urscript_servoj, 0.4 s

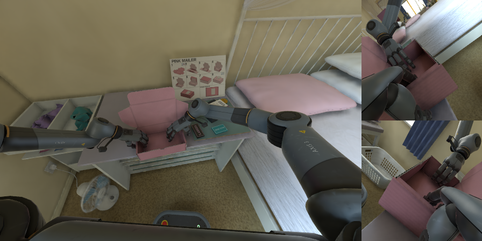R joints 70 32 -93 60 -44 54 86, 531 35 775, 0 5 -100, -36 93 4, 96, tips 17 -9 122, 29 106 123, 6 107 124, -18 107 121. L joints 72 87 -118 106 -10 26 65, 451 243 782, 3 -10 -99, -29 95 -11, 27, tips 17 -25 123, 25 -68 124, 6 -69 124, -14 -68 121. Torso joints 610. Base. Head 3 48. Camera 126 4 1364, 67 4 -74, 5 -100 0
servoj([1.2267, 0.5634, -1.6196, 1.0541, -0.7632, 0.9504, 1.4967]) # right
rq_move(0) # right
set_thumb([0.017, -0.009, 0.122]) # right
set_index([0.029, 0.106, 0.123]) # right
set_middle([0.006, 0.107, 0.124]) # right
set_ring([-0.018, 0.107, 0.121]) # right
servoj([1.2506, 1.5205, -2.0637, 1.8510, -0.1720, 0.4618, 1.1279]) # left
rq_move(185) # left
set_thumb([0.017, -0.025, 0.123]) # left
set_index([0.025, -0.068, 0.124]) # left
set_middle([0.006, -0.069, 0.124]) # left
set_ring([-0.014, -0.068, 0.121]) # left
set_torso([0.610])
set_base([0.000, 0.000, 0.0000])
set_head([0.0524, 0.8387])

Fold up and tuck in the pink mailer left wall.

servoj([1.2289, 0.5379, -1.6482, 1.0241, -0.7837, 0.9556, 1.5043]) # right
rq_move(32) # right
set_thumb([0.018, -0.008, 0.122]) # right
set_index([0.029, 0.105, 0.124]) # right
set_middle([0.005, 0.097, 0.127]) # right
servoj([1.2584, 1.5193, -2.0666, 1.8437, -0.1749, 0.4711, 1.1366]) # left
rq_move(216) # left
set_thumb([0.017, -0.031, 0.123]) # left
set_index([0.025, -0.063, 0.124]) # left
set_middle([0.006, -0.062, 0.124]) # left
set_ring([-0.014, -0.061, 0.121]) # left
set_torso([0.609])
set_base([0.000, 0.000, -0.0001])
set_head([0.0554, 0.8383])
